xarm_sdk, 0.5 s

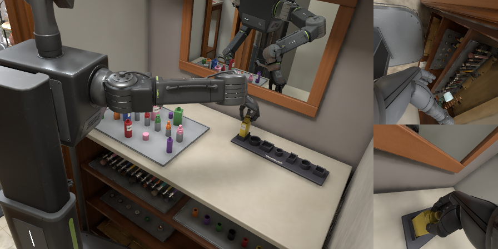R 539 -530 933, 0 0 -100, 29 -96 -1, 24, tips 13 21 105, 20 57 106, 5 57 106, -8 35 48, -18 34 43. L 147 114 714, 64 -73 22, -5 25 97, 81, tips 13 10 103, 18 -89 104, 3 -90 105, -11 -90 102, -24 -88 86. Base. Camera -605 -594 1621, 80 23 -56, 32 -94 8
right.set_servo_cartesian([538.9, -529.9, 932.8, -179.7, 0.1, 16.8])
right.set_gripper_position(254)
right.move_thumb(12.7, 20.6, 104.5)
right.move_index(20.2, 57.2, 105.6)
right.move_middle(5.4, 57.4, 105.6)
right.move_ring(-8.2, 34.8, 47.7)
right.move_little(-18.3, 33.9, 43.3)
left.set_servo_cartesian([146.9, 114.3, 713.9, 77.1, 7.0, 39.7])
left.set_gripper_position(850)
left.move_thumb(12.7, 10.3, 103.3)
left.move_index(17.7, -89.0, 104.3)
left.move_middle(3.3, -89.5, 105.3)
left.move_ring(-10.5, -90.1, 102.1)
left.move_little(-23.6, -87.9, 85.7)
base.move(0.0, 0.0, 0.0)

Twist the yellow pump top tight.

right.set_servo_cartesian([536.5, -530.0, 932.9, -179.3, -0.1, 77.8])
right.set_gripper_position(385)
right.move_thumb(12.7, 14.6, 104.5)
right.move_index(20.1, 63.7, 105.5)
right.move_middle(5.8, 64.2, 105.6)
right.move_ring(-8.2, 34.8, 50.1)
right.move_little(-17.5, 33.6, 46.3)
left.set_servo_cartesian([146.4, 114.1, 714.0, 77.0, 7.1, 39.7])
base.move(0.1, 0.1, 0.0)
